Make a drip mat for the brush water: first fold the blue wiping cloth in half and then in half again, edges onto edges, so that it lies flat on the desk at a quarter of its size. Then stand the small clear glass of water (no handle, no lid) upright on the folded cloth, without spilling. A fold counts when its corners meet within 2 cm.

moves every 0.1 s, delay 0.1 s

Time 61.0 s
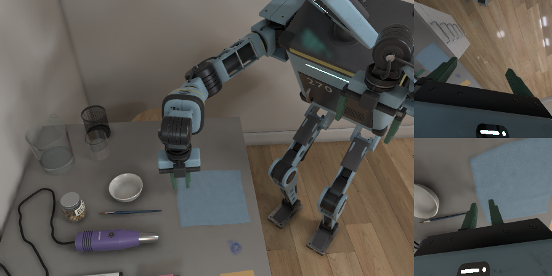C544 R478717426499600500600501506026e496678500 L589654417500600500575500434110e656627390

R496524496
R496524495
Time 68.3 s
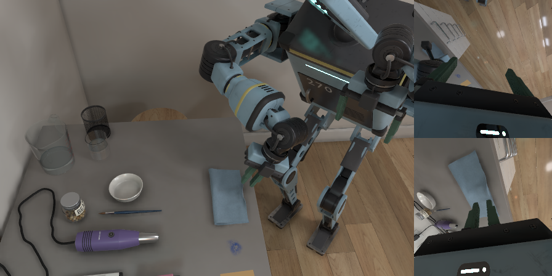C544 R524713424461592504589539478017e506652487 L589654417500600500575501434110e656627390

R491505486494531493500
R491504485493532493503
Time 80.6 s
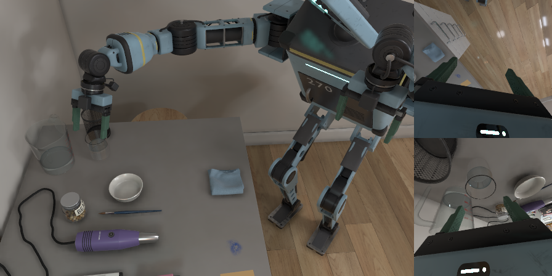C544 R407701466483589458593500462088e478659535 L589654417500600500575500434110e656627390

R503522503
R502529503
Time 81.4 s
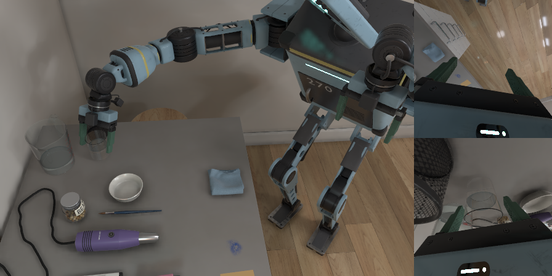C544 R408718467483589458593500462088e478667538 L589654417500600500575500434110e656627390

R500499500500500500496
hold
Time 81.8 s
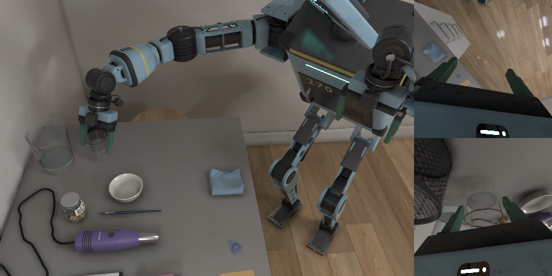C544 R408718467483589458593500462080e478666538 L589654417500600500575500434110e656627390

R500500500500500500496
hold
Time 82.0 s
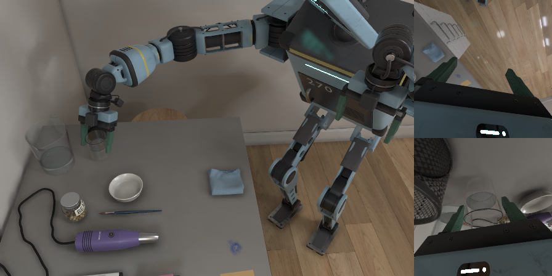C544 R408718467483589458593500462076e478666538 L589654417500600500575500434110e656627390

R500500500500500500496
hold
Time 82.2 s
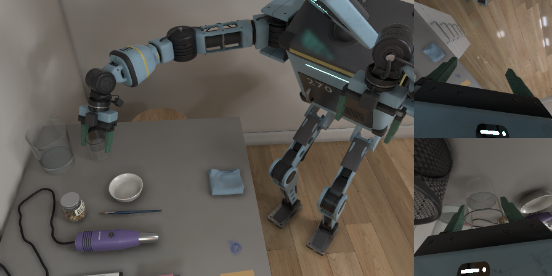C544 R408718467483589458593500462072e478666538 L589654417500600500575500434110e656627390

R500500500500500500496
hold
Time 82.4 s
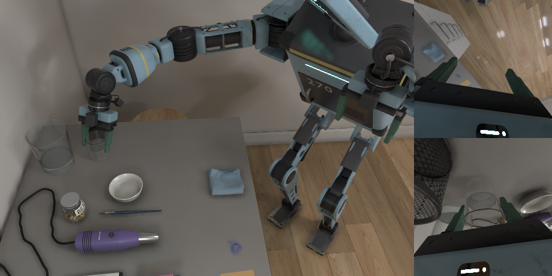C544 R408718467483589458593500462068e478666538 L589654417500600500575500434110e656627390

R500500500500500500496
hold
R500500500500500500496
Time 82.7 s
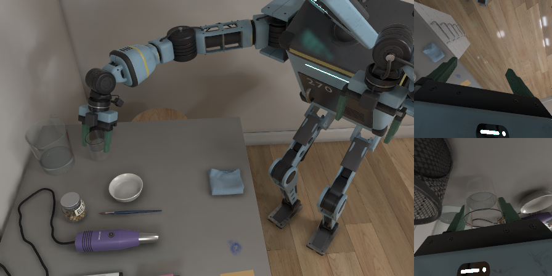C544 R408718467483589458593500462067e478666538 L589654417500600500575500434110e656627390

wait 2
R500494500
R500488500
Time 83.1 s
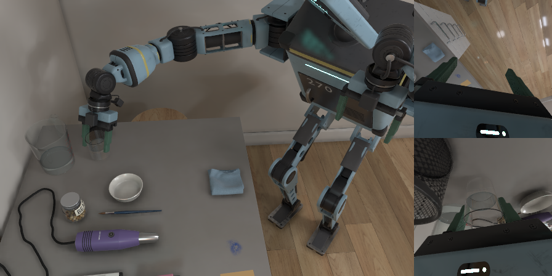C544 R408717467483589458593500462067e478666538 L589654417500600500575500434110e656627390

R501481500
R503478499
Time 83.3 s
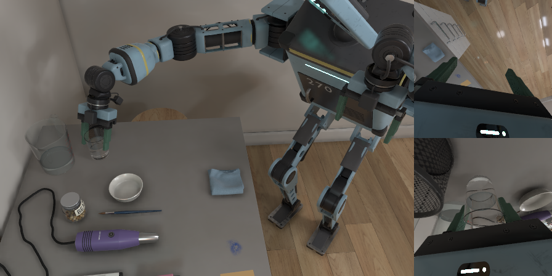C544 R408714467483589458593500462067e478665538 L589654417500600500575500434110e656627390

R511479497
R521485494
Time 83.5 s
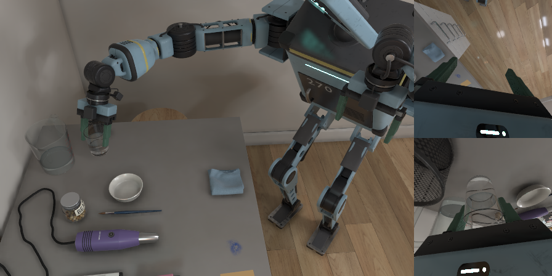C544 R410709466483589458593500462067e477663540 L589654417500600500575500434110e656627390

R530492492
R535496491e499496522
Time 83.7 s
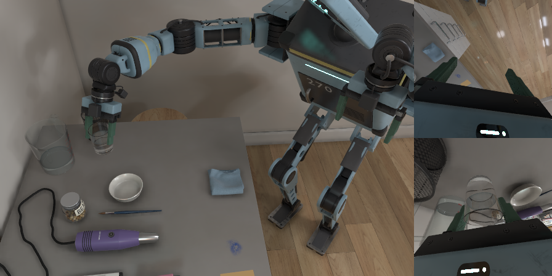C544 R416707464482589458592501462067e477662545 L589654417500600500575500434110e656627390

R539498490e499495518
R542499489e500497515
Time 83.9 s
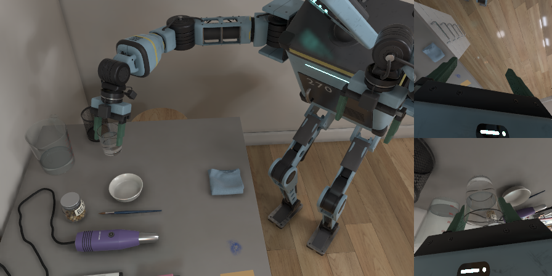C544 R425707462482589458592501462067e477661549 L589654417500600500575500434110e656628390

R545499488e500498511
R547498488e500497507
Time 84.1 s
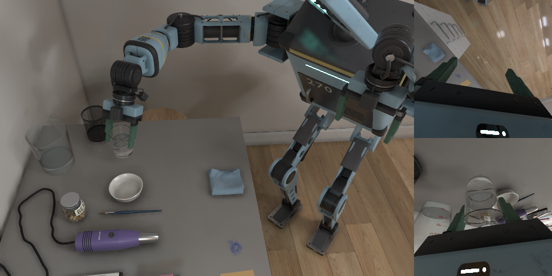C544 R434707459482589458592500462067e477661552 L589654417500600500575500434110e656627390

R548498487e500497503
R549499487e500498500
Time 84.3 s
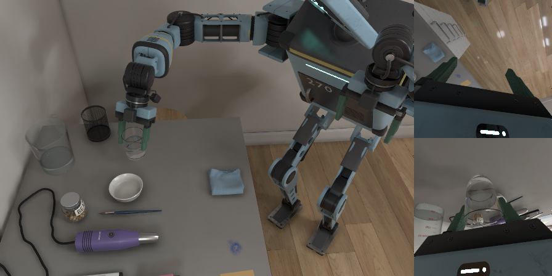C544 R445707456482589458592500462067e477660553 L589654417500600500575500434110e656627390

R550499486e500498496
R550498486e500497492
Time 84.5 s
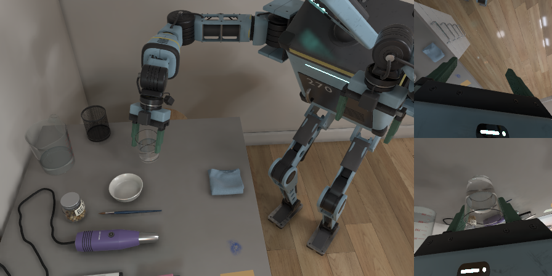C544 R456707453482589458592500462067e477659552 L589654417500600500575500434110e656627390

R550498487e500497488
R549499487e500499486
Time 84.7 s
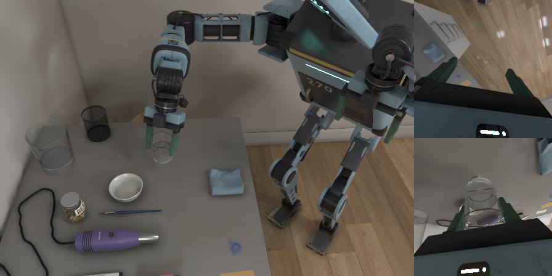C544 R467706450482589458592500462067e477659550 L589654417500600500575500434110e656627390

R548499487e501497481
R547498487
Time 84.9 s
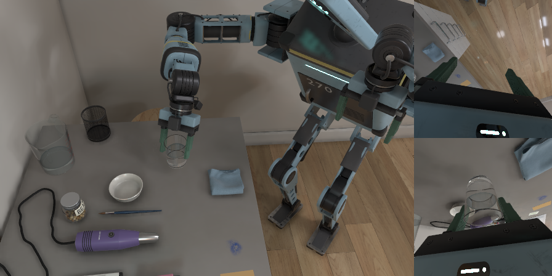C544 R477707447482589458592500462067e477658546 L589654417500600500575500434110e656627390

R545498488
R543500489
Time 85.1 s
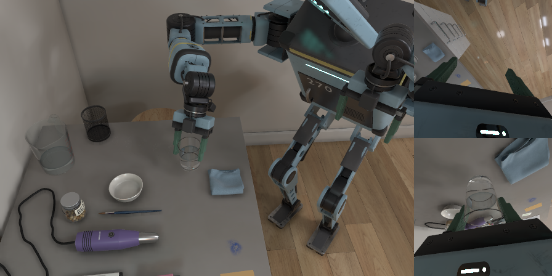C544 R487706444482589458592500462067e477658541 L589654417500600500575500434110e656627390

R540499489
R537499490
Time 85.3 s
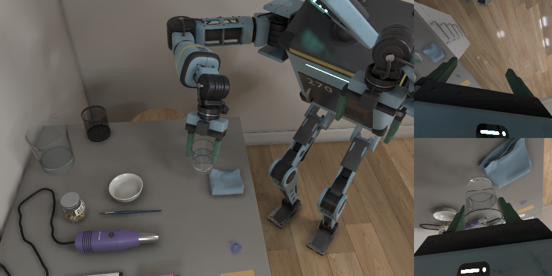C544 R496706441483589458593500462067e478658536 L589654417500600500575500434110e656627390

R533501491e505497477
R528505493e505499480
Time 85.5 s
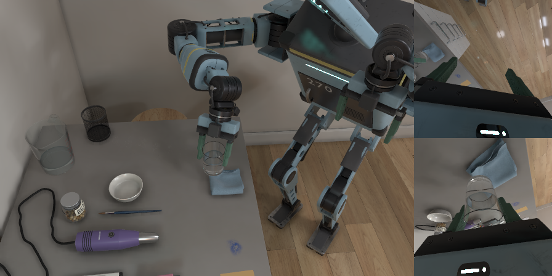C544 R504707439483589458593500462067e479658531 L589654417500600500575500434110e656628390

R518511495e504503486
R508516497
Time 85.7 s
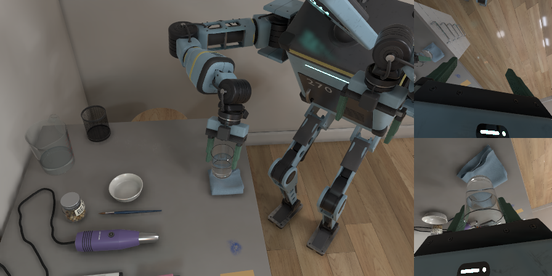C544 R508709437482589458593500462067e480658528 L589654417500600500575500434110e656627390

R503518500
R501514501
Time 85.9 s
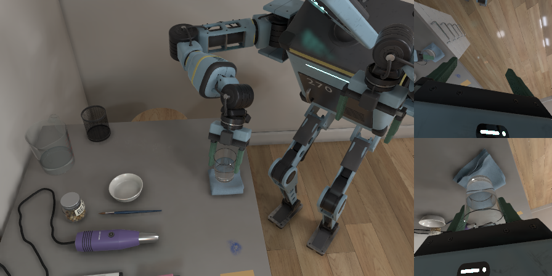C544 R509713437483589458593500462067e480661527 L589654417500600500575500434110e656627390

R500507500
R500501500
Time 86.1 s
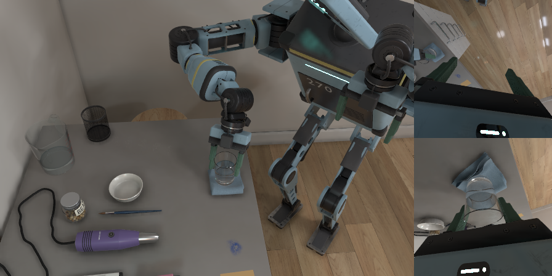C544 R509715437483589458593500462067e480662527 L589654417500600500575500434110e656627390

hold
hold
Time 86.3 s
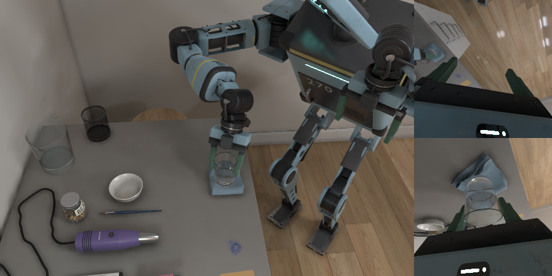C544 R509715437483589458593500462067e480662527 L589654417500600500575500434110e656627390

hold
hold
